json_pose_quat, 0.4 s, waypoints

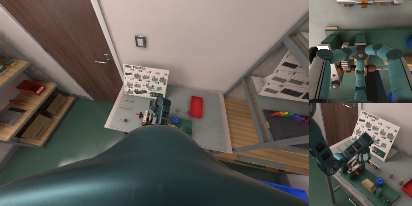R 462 18 123, 0 -1 -100, -62 -79 1, 21, tips 0 -17 150, 17 10 151, -17 10 151. Base. Camera 97 4 912, 50 3 -87, 7 -100 0
{"arm": {"position": [0.462, 0.018, 0.123], "rotation": [0.003, 0.945, -0.328, 0.000], "gripper": 0.021, "thumb": [0.000, -0.017, 0.150], "index": [0.017, 0.010, 0.151], "middle": [-0.017, 0.010, 0.151]}, "base": [0.000, 0.000, 0.000]}

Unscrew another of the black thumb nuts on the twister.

{"arm": {"position": [0.462, 0.017, 0.124], "rotation": [0.003, 0.999, 0.040, -0.003], "gripper": 0.020, "thumb": [0.000, 0.009, 0.133], "index": [-0.019, -0.011, 0.122], "middle": [0.020, -0.012, 0.119]}}
